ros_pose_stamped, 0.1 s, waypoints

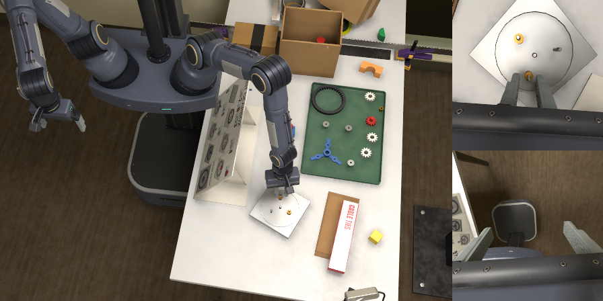R 409 -176 439, 0 0 -100, 0 -100 0, 110. L 398 492 56, 20 4 -98, 25 -97 1, 24. Base. Camera 1100 454 1792, -44 -9 -90, -13 99 -4
right_pose: {position: {x: 0.4089, y: -0.1763, z: 0.4386}, orientation: {x: 1.000, y: 0.000, z: -0.001, w: 0.000}}
right_gripper: {position: 0.1100}
left_pose: {position: {x: 0.3982, y: 0.4924, z: 0.0559}, orientation: {x: -0.987, y: -0.124, z: -0.104, w: 0.010}}
left_gripper: {position: 0.0239}
base: {forward: 0.0000, left: 0.0000, turn_left: 0.000}

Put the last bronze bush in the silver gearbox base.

right_pose: {position: {x: 0.4080, y: -0.1762, z: 0.4389}, orientation: {x: 1.000, y: 0.000, z: 0.000, w: 0.000}}
left_pose: {position: {x: 0.3759, y: 0.5097, z: 0.0859}, orientation: {x: -0.987, y: -0.124, z: -0.106, w: 0.010}}
left_gripper: {position: 0.0253}
base: {forward: -0.0001, left: -0.0001, turn_left: 0.000}
